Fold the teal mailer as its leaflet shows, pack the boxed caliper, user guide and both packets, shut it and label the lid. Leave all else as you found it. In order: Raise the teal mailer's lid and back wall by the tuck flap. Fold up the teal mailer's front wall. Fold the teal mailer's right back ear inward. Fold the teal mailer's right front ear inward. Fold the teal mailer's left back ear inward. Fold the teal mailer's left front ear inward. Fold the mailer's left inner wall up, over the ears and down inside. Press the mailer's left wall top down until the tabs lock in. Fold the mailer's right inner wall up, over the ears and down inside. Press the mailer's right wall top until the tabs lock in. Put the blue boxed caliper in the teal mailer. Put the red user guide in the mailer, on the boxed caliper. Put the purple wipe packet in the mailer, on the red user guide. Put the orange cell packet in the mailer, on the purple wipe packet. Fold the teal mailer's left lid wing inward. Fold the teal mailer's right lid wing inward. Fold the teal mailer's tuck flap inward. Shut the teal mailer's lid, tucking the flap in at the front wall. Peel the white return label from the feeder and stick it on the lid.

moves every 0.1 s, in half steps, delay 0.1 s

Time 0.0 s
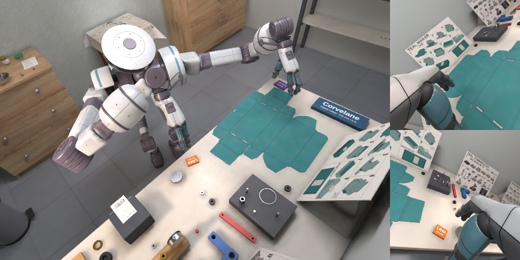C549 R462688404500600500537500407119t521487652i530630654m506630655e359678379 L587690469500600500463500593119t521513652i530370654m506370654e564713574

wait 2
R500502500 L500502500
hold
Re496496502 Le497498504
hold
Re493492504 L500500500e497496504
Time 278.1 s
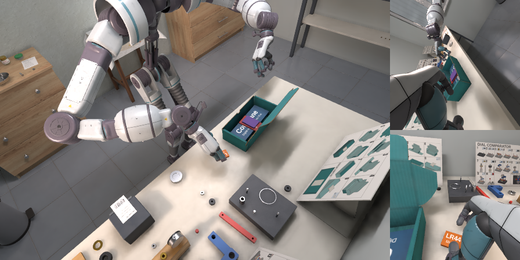C549 R504717396543589516535501406026t524525633i525591635m509554593e357657394 L573693497538585462566504575035t523480640i523404642m509446593e553661644

hold
R502512504496502500500
R503526505496504500500
R503530505496504500500
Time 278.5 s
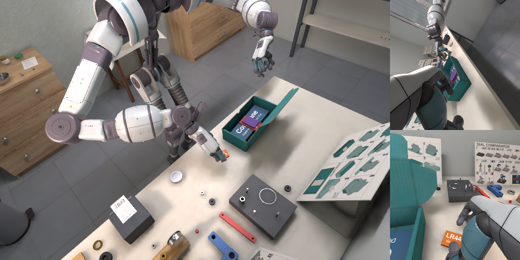C549 R504718396543589515534499406026t524525633i525591635m509554593e358658395 L573692497538585462566504575035t523480640i523404642m509446593e553661644

R504526503495502498500
R505522504
R504518503
hold
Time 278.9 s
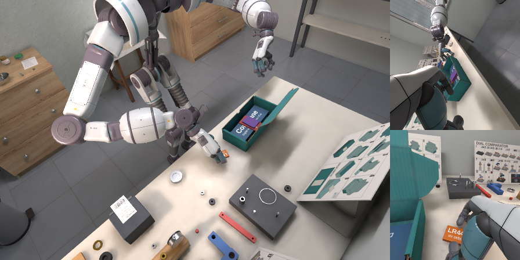C549 R505724397544589512533496406026t524525633i525591635m509554593e359663397 L573692497538585462566504575035t523480640i523404642m509446593e553661644

R503504501
hold
R500500500t500503500i501496500
Rt500507500i501493500
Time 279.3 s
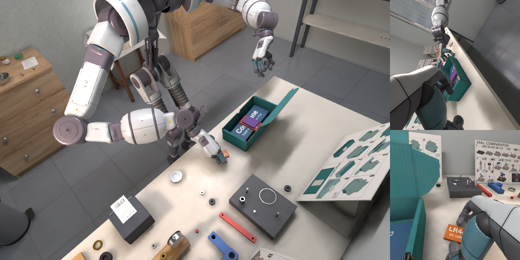C549 R506725397544589511533496406026t524525633i525591635m509554593e359664397 L573692497538585462566504575035t523480640i523404642m509446593e553661644

Rt500510500i501490500
Rt500510500i501490500
Rt500499500i500499499
Rt500499498i501497497m500500499
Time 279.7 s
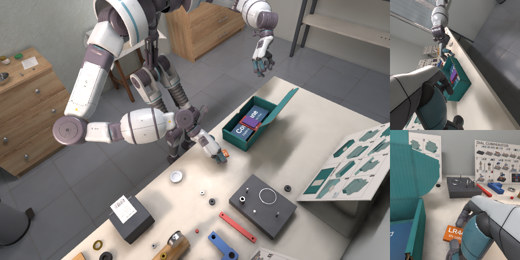C549 R505724397544589511532496406018t524531634i525585637m509554593e359664397 L573692497538585462566504575035t523480640i523404642m509446593e553661644

Rt500501497i501495496m500499496
Rt500504498i501495498
Rt500505499i500494499m500500496
Ri501494499m500500496
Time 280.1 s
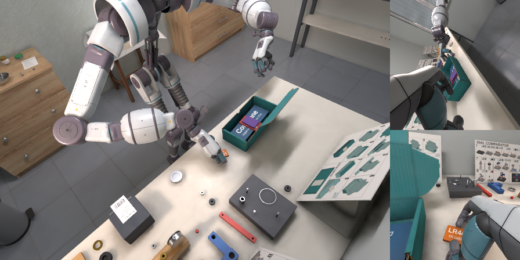C549 R505725397544589511532496406019t524530633i526584635m509554589e359664397 L573692497538585462566504575035t523480640i523404642m509446593e553661644

Ri501493498m500500496
Rm500500496
hold
Rm500500496
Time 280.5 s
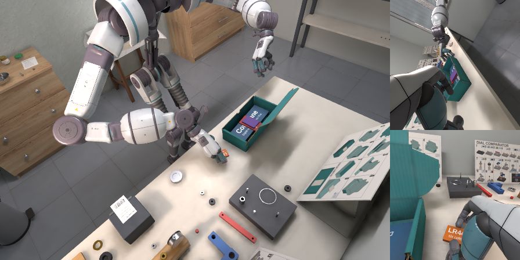C549 R505725397544589511532496406018t524530634i525584636m509554584e359664397 L573692497538585462566504575035t523480640i523404642m509446593e553661644

hold
R500498500
R500492500m500501498
R501482502
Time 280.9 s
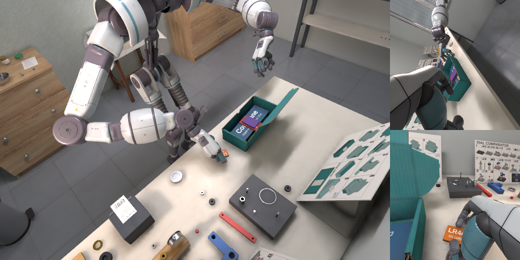C549 R505724397544589511533496406018t524530634i525584636m509554580e359664397 L573692497538585462566504575035t523480640i523404642m509446593e553661644

R503472501e503488489
R504460503e507484487
R506446503e507482487
R514436509500504500500e518494488
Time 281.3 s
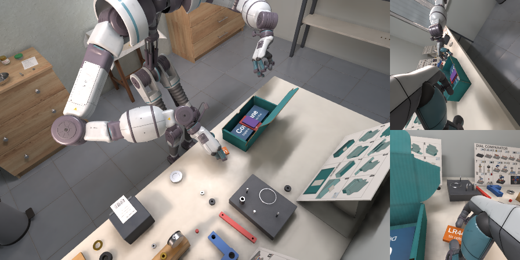C549 R506719397544589511532496405019t524530634i525584636m509555579e359662396 L573693497538585462566504575035t523480640i523404642m509446593e553661644

R527438520500510500500e541518492
R543446538501514502500e570548499
R559452555498520501500e602572509
R566468569498522501500e621586519
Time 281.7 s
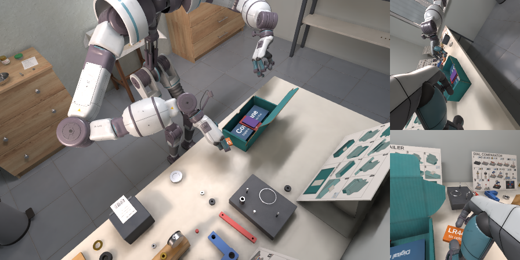C549 R511706401545589509526496404019t524530634i525584636m509555579e367665394 L573692497538584462566504575035t523480640i523404642m509446593e553661644

R568482575500520500500e629588528
R568494577501518502500e631580536
R568502577499518503500e632570543
R569502574498516501500e626558548
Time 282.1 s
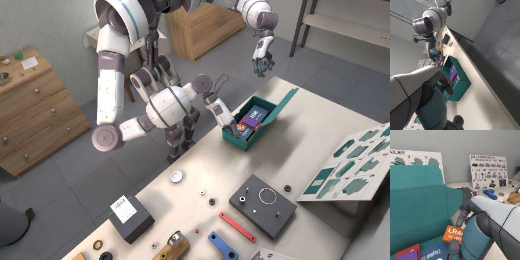C549 R525701416545589502512497401019t524530634i525584636m509555579e393683400 L573693497538585462566504575035t523480640i523404642m509446593e553661644

R566510571500514500500e615550549
R560518565500510500500e595540546
R553530556498506501500e571532544
R538540541e541524535
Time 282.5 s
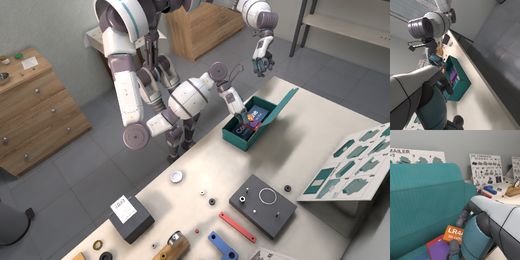C549 R539703431545589498502496400019t524530634i525584636m509555579e417693410 L573693497538585462566504575035t523480640i523404642m509446593e553661644

R523548522e512516523
R508546507e493512513
R502536499e487508505
R499524498
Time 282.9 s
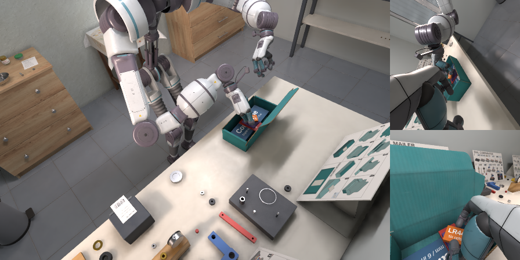C549 R545712436545589496500495400019t524530634i525584636m509555579e422697415 L573692497538585462566504575035t523480640i523404642m509446593e553661644

R499508498
hold
hold
hold
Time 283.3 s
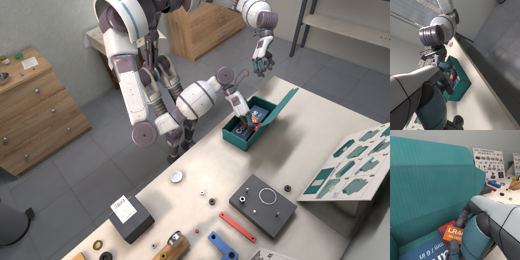C549 R544715436545589496501496400019t525530634i525584636m509555579e420698415 L573692497538585462566504575035t523480640i523404642m509446593e553661644

Lt500501500i500499501m500500501
Lt501507506i500491508m499499514
Lt503518512i502479513m498485539
Lt499526511i504473509m497449555
Lt496524505i506479503m498435544
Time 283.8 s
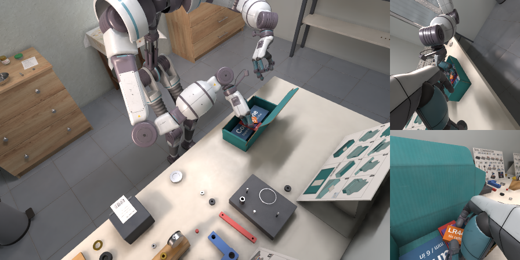C549 R544715436545589497501496400019t525530634i525584636m509555579e420698415 L573692497538585462566504575062t525494650i524385653m507438624e553661644

Lt498515500m499449518
Lt499506499m500471502
Li501500500m500486499
hold
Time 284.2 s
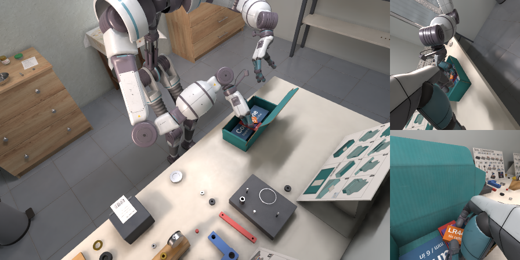C549 R544715436545589497501496400019t525530634i525584636m509555579e420698415 L573692497538585462566504575119t522513652i529371654m505374655e553661644

L505498497501494506500t499498501i500501501m500502500
L517496489501486518500t500493502i500504501m500505500
R502502499 L525494482501480527500t500498500i500503500m500503500
L525494480503478530500t500497501i500503500m500503500
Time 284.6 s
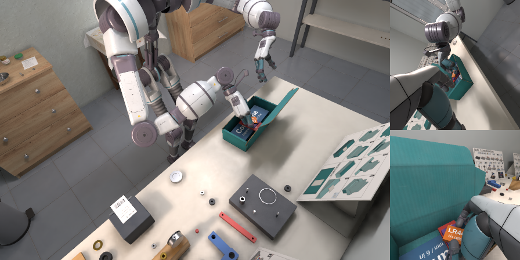C549 R544715436545589496501496400019t525530634i525584636m509555579e420698415 L575692496533588465561509579114t522509653i530375655m505374654e553663642

L524496481503478530500t500496500i500504500m500505500
L526498481502478529500t500494500i500504500m500505500
L526496481502478529500i500505500m500505500
L526496481502478529500t499497500i500504500m500505500
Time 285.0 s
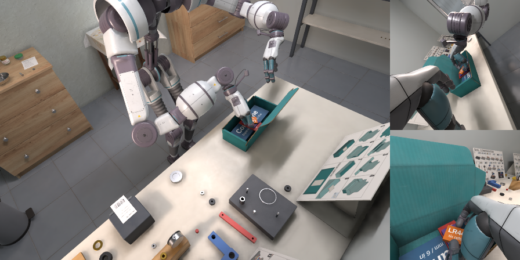C549 R544715436545589496501496400019t525530634i525584636m509555579e421698415 L580691492517594471544519588104t522504653i529380655m505379654e555667635

L526494481502478529500t499495500i500504500m500505500
L526496481502478529500t500495500i500504500m500505500
L527494483502476529500t500496500i500504500m500505500
L525496484503478530500t500496500i500504500m500505500
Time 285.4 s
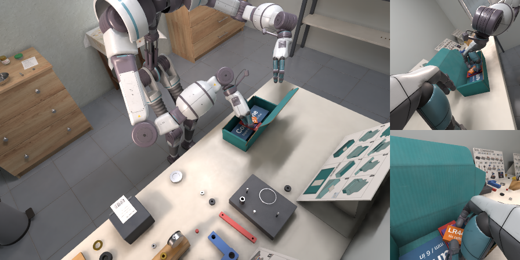C549 R544715436545589496501496400019t525530634i525584636m509555579e421698415 L585690488501596474523525594093t521498653i529386655m506385654e557671629

L525496484503478530500t500496500i500504500m500505500
L528498485502478529500t500496500i500504500m500505500
L528498485502478529500t500494500i501504500m500505500
L525498484502478529500t500496500i501504500m500505500
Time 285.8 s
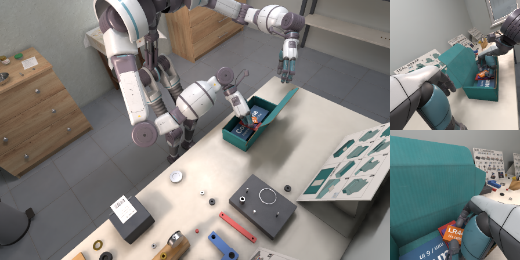C549 R544715436545589496501496400019t525530634i525584636m509555579e421698415 L590689485483595474502526596082t521494653i529391655m506392654e559673624

L525496484502476529500t500494500i500507500m500505500
L525498484502476529500t500496500i500505500m500505500
L525498484502478529500t500494500i500506500m500505500
L525500484502478529500t500492500i500505500m500505500
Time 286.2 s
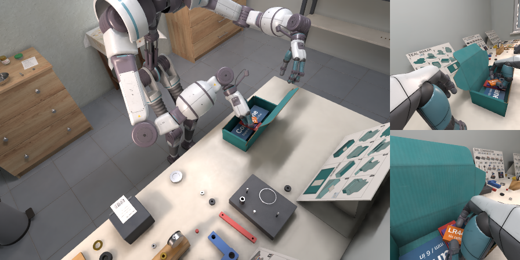C549 R544715436545589496501496400019t525530634i525584636m509555579e421698415 L595689481467590471479523595070t521488653i530398655m506398654e560676619

L526500486502478529500t500490500i500507500m500505500
L524500485502478529500t500491500m500505500
L523502483502476529500t500497500i500505500m500505500
L524506478502476529500t500497500i500505500m500505500
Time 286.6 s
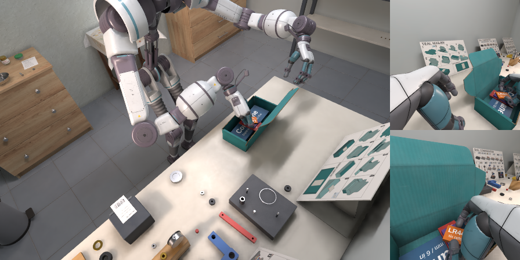C549 R544715436545589496501496400019t525530634i525584636m509555579e421698415 L599688478453581466460514591052t521477653i530405655m506405654e561677615

L524508473502478529500t500497500i500505500m500505500
L528512467502478529500t500499500i500501500m500501500
L526514463503478528500t500493499i500505499m500502499
Rt498504498m500501500 L522514461502478529500t500500499i500501500m500500501
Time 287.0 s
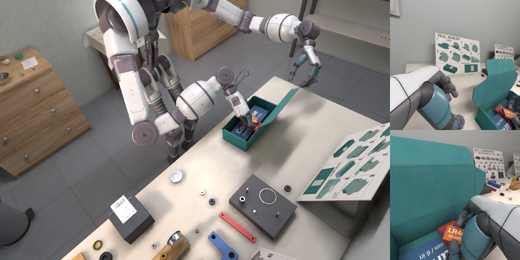C549 R544715436545589496501496400019t525530634i525584636m509555579e421698415 L604690471442570458444502582046t521475653i530409655m506409654e561680610

L521514459502476529500t500495499i500504500m500502500
L524514460502476529500t500502500i500499500m500501500
L524512460503478526500t500501501
L518514458503480526500i500498500
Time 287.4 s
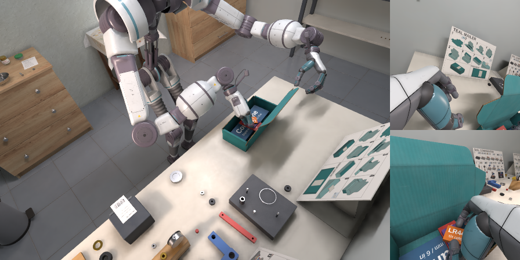C549 R544715436545589496501496400019t524530634i525584636m509556579e421698415 L609692462435557449432487572041t521472653i530412654m506411654e562683601

L506512456501482520500
L486508453500488513500
L467502452501494506500
L458500452
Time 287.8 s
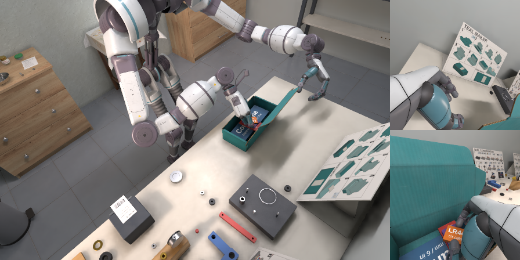C549 R545715436545589496501496400019t524530634i525584636m509556579e421698415 L609694452434548443427476564042t521474653i530411654m506411654e562686594

L465500464
L482498483
hold
hold
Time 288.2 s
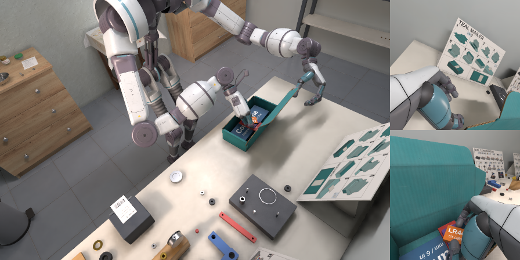C549 R544715436545589496501496400019t524530634i525584636m509556579e421698415 L603693446434549443427476564042t521474653i530411654m506411654e561688590

hold
R500508500t500507497i502491497 L491500496
R500510500t500509496i502490496 L479498495498500501500
R500510500i502489496 L474494507494500497500
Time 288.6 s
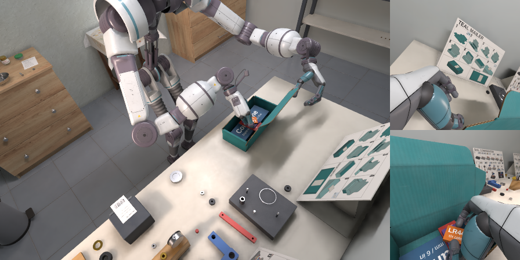C549 R544715436545589496501496400019t525530633i526584636m509556579e421698415 L601693446434549443427476564042t521474653i530411654m506411654e561688590

R502510499 L475492520491500491500
L474492528492500489500
L473494526493500490500
L472494524493500495500
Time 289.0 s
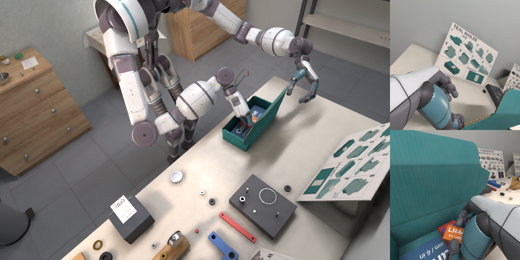C549 R545716436545589496501496400019t525531633i526584636m509556579e420698416 L596691450437550440426485565042t521473653i530411654m506411654e557690597

L469496523496500497500
L467494522497500499500
L464492517t500502499
L459496508t500504500
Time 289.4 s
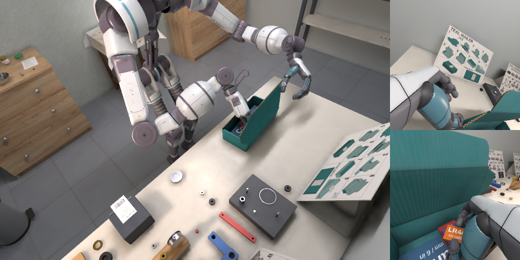C549 R545716436545589496501496400019t525531633i526584636m509556579e420698416 L589690455439549438425488565040t521471653i530411654m506411654e553691605

L457498500
L458500486t501504500
L463500474
L469500464t501505501
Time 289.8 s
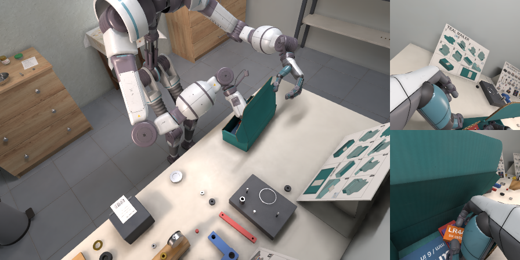C549 R544716436545589496501496400019t524531633i526585636m509556579e420698416 L581689454439549438425488565040t521471652i530411654m506411654e550692608

L475502461t500503501i500501500m500501500
L477502462t500500501
L483502468t500494499i500505499m500502499
L492502481t500501500i500500501m500500501
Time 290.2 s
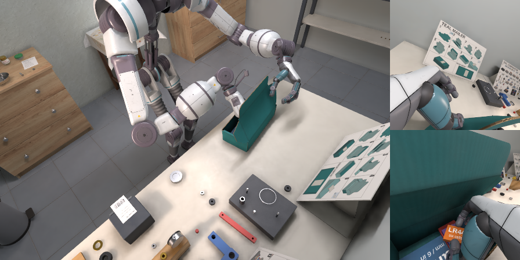C549 R544715436545589496501496400019t524531633i526585636m509556579e420698416 L575689447438549439425488566039t522471653i530412654m506412654e550695601

Li500499501m500500501
Lt499506501i500498500
Lt499506501
L504500503t499506501m500499500
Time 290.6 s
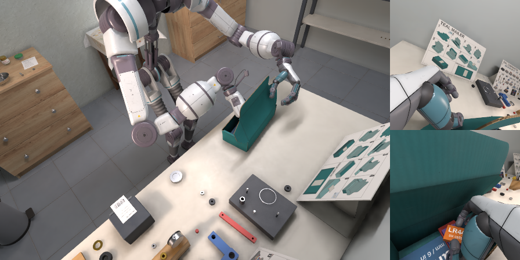C549 R544715436545589496501496400019t524531633i526585636m509556579e420698416 L575689446438549438425488565038t522470653i530412655m506412655e550695599

R502512499 L516502517499498498500
R502514499 L530504534498496496500t499505500i500499500
L536506542498496496500t499504500
R502514499 L536506542498496496500
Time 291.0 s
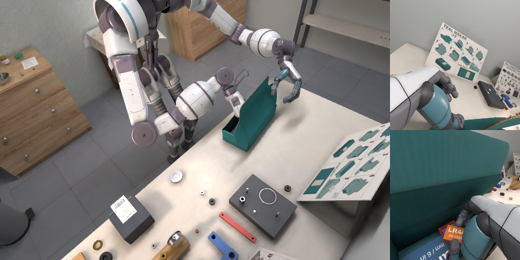C549 R544716436545589496501495400019t524531633i526585636m509556579e420698416 L579690450440549437424490564043t522474653i530411654m506411655e550694603

L534506538496496497500
L529506537496498497500
L512506530
L490508524499498498500
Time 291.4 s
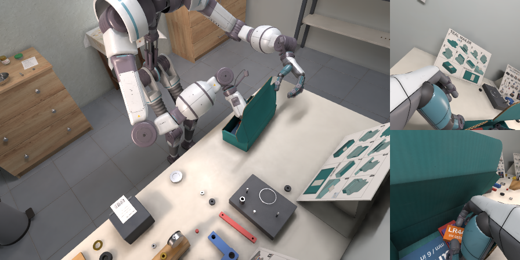C549 R544716436545589496501495400019t524531633i526585636m509556579e420698416 L585690459443549435422493563044t522475653i530411654m506411655e549692611

L473508512t499501500
L467506506
L477502499
Rt501508498 L489502497t500505501
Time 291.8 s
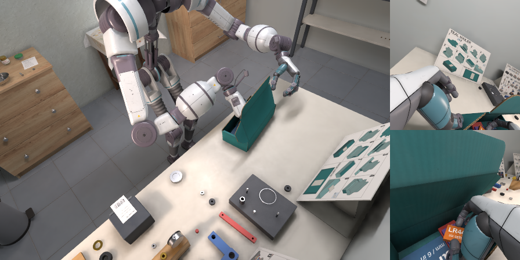C549 R544716436545589496501495400019t524531633i526585636m509556579e420698416 L580692462444550434422493562040t520471653i530411654m506411655e545692616

Lt500507501
Lt501508501
R502514499 L498502496
R502518499 L510498501t502509502
R503522501 L524492507500498500500t502510502
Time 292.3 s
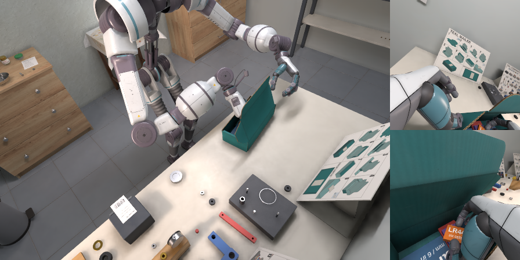C549 R544716436545589496501495400019t524531633i526585636m509556579e420698416 L580692462443549434422493562039t520470653i530411654m506411655e545692616

L533488510
L531490511500498500500
L509498509
L486506508t499501499
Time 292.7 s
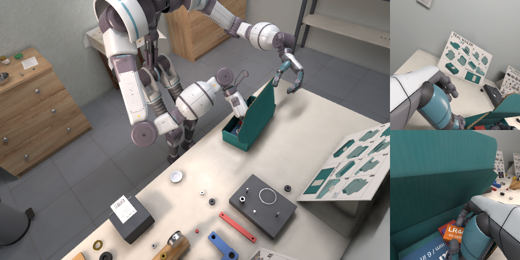C549 R544716436546589496501495400019t525530633i527585635m509556579e420698416 L586689464444550433421493561047t522478654i530411654m506411655e547690617

L473510505t499500499
L473508505t499500499
L475508500t499500500
L476508493
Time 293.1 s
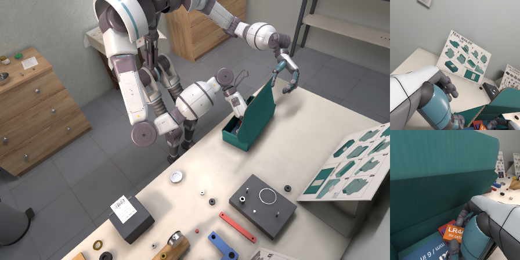C549 R544716436546589496501495400019t525530633i527585635m509556579e420698416 L580691466445550433421494561044t522475653i530411654m506411655e545690620

L476506485
L480504484t499502500
L486502487t499502501
hold
